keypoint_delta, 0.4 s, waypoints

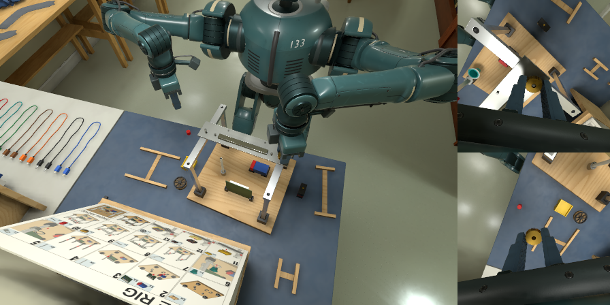R -199 565 530, 0 100 0, 35 0 -94, 24. L 105 545 317, 1 100 -1, 10 -1 -100, 24. Base. Camera 805, -5 86 51, 100 6 0

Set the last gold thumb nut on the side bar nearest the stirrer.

R545442441509501481487501523 L500500500497500523502500476 B500500500
